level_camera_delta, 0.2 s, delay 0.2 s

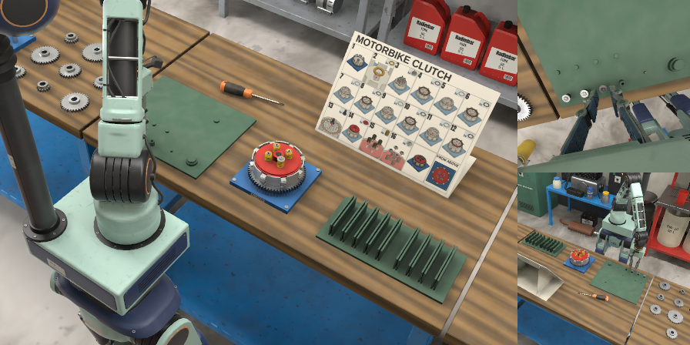R -280 1168 1291, 0 100 0, 83 0 -55, 26. Base. Camera 2113, 3 72 69, 100 -5 0

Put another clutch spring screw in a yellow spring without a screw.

R500523502500500500504 B500500500
